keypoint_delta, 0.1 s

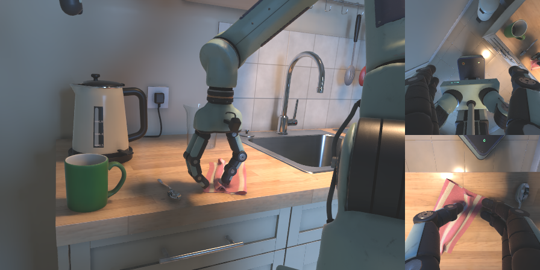R 44 261 699, 0 100 0, -94 0 -35, 38, tips 0 -31 177, 15 29 178, -15 29 178. L -192 -65 308, 0 100 0, 35 0 94, 152, tips 0 92 177, 15 -91 178, -15 -91 178. Camera 290, 1 23 97, 100 -6 0

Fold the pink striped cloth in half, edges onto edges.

R492500497504499501495499498t500500500i500501500m500501500 L500500500
